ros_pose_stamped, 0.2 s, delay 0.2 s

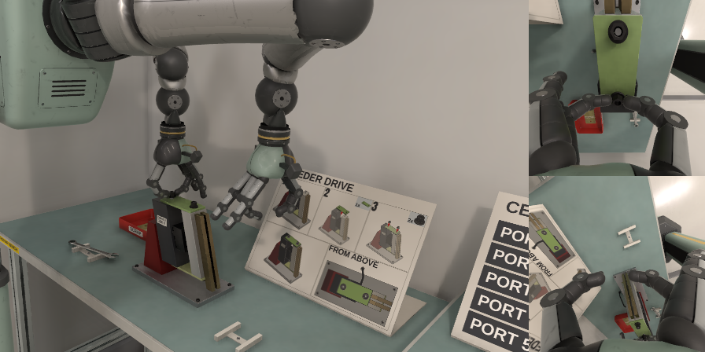R 332 -349 263, 0 0 -100, -96 26 0, 30, tips 0 -25 129, 23 99 132, 0 23 131, -23 102 129. L 345 -15 211, 0 0 -100, -100 1 0, 14, tips 0 18 129, 23 -77 145, 0 -14 131, -23 -89 140. Base. Camera -307 -938 598, 70 66 -28, 70 -71 6
right_pose: {position: {x: 0.3319, y: -0.3491, z: 0.2629}, orientation: {x: 0.607, y: -0.794, z: 0.000, w: 0.003}}
right_gripper: {position: 0.0302}
right_thumb: {thumb_x: 0.0000, thumb_y: -0.0251, thumb_z: 0.1290}
right_index: {index_x: 0.0230, index_y: 0.0994, index_z: 0.1320}
right_middle: {middle_x: 0.0000, middle_y: 0.0228, middle_z: 0.1308}
right_ring: {ring_x: -0.0230, ring_y: 0.1024, ring_z: 0.1294}
left_pose: {position: {x: 0.3449, y: -0.0151, z: 0.2114}, orientation: {x: 0.705, y: -0.710, z: 0.000, w: 0.002}}
left_gripper: {position: 0.0142}
left_thumb: {thumb_x: 0.0000, thumb_y: 0.0177, thumb_z: 0.1295}
left_index: {index_x: 0.0230, index_y: -0.0771, index_z: 0.1451}
left_middle: {middle_x: 0.0000, middle_y: -0.0142, middle_z: 0.1309}
left_ring: {ring_x: -0.0230, ring_y: -0.0890, ring_z: 0.1401}
base: {forward: 0.0000, left: 0.0000, turn_left: 0.000}

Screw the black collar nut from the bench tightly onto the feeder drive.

right_pose: {position: {x: 0.3319, y: -0.3491, z: 0.2629}, orientation: {x: 0.607, y: -0.794, z: 0.000, w: 0.002}}
right_index: {index_x: 0.0230, index_y: 0.1030, index_z: 0.1285}
right_middle: {middle_x: 0.0000, middle_y: 0.0230, middle_z: 0.1308}
right_ring: {ring_x: -0.0230, ring_y: 0.1025, ring_z: 0.1296}
left_pose: {position: {x: 0.3452, y: -0.0148, z: 0.2116}, orientation: {x: 0.706, y: -0.708, z: 0.000, w: 0.002}}
left_gripper: {position: 0.0209}
left_thumb: {thumb_x: 0.0000, thumb_y: 0.0214, thumb_z: 0.1295}
left_index: {index_x: 0.0230, index_y: -0.0840, index_z: 0.1421}
left_middle: {middle_x: 0.0000, middle_y: -0.0188, middle_z: 0.1310}
left_ring: {ring_x: -0.0230, ring_y: -0.0930, ring_z: 0.1371}
